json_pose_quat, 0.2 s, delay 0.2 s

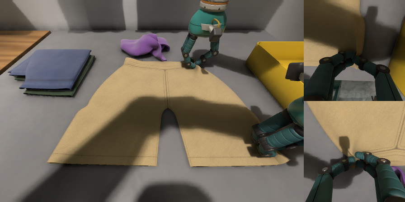R 541 -140 796, 0 0 -100, 0 100 0, 0, tips 0 -7 140, 12 9 143, -12 9 143. L 274 -223 796, 1 0 -100, 0 -100 0, 0, tips 0 4 138, 12 -7 142, -12 -8 143. Base. Head 0 50. Camera 185 0 1030, 64 0 -77, 0 -100 0
{"right": {"position": [0.541, -0.140, 0.796], "rotation": [0.000, 0.000, 1.000, 0.000], "gripper": 0.000, "thumb": [0.000, -0.007, 0.140], "index": [0.012, 0.009, 0.143], "middle": [-0.012, 0.009, 0.143]}, "left": {"position": [0.274, -0.223, 0.796], "rotation": [0.000, 1.000, -0.001, 0.005], "gripper": 0.000, "thumb": [0.000, 0.004, 0.138], "index": [0.012, -0.007, 0.142], "middle": [-0.012, -0.008, 0.143]}, "base": [0.000, 0.000, 0.000], "head": [0.000, 0.871]}

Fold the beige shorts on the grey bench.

{"right": {"position": [0.541, -0.140, 0.792], "thumb": [0.000, -0.001, 0.139], "index": [0.012, 0.002, 0.142], "middle": [-0.012, 0.003, 0.142]}, "left": {"position": [0.274, -0.223, 0.793], "rotation": [0.001, 1.000, -0.001, 0.004], "thumb": [0.000, 0.007, 0.143], "index": [0.012, -0.006, 0.144], "middle": [-0.012, -0.006, 0.144]}}
